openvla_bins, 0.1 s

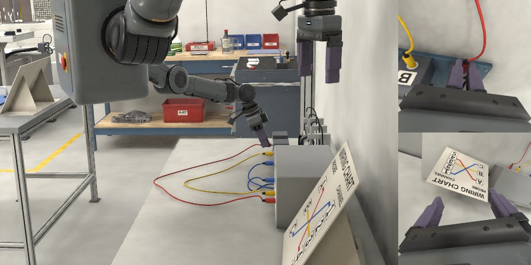R 252 -125 1164, 3 97 26, -37 -23 90, 94. L 251 40 2091, 40 89 20, 11 -27 96, 13. Base. Camera 643, -3 -97 -26

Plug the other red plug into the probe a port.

128 128 128 128 128 128 255 129 128 128 128 128 128 0 128 128 128
